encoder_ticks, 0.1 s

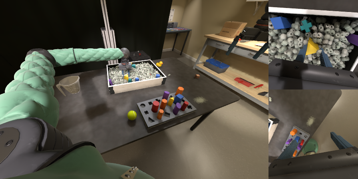R joints 91 45 -65 90 -90 115 -135, 834 -302 400, 0 0 -100, 0 -100 0, 110. L joints 92 62 -98 103 89 -83 -110, 766 406 110, 0 0 -100, -49 87 0, 40. Torso joints 580. Base. Head 24 42. Camera 139 35 595, 67 30 -68, 41 -91 0
3082,2556,1306,3069,1026,3358,515,110,3089,2754,936,3221,3057,1103,800,40,580,0,0,2048,2324,2528

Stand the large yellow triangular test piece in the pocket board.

3082,2556,1306,3069,1026,3358,515,110,3089,2754,937,3221,3057,1104,800,29,580,0,0,2048,2323,2528
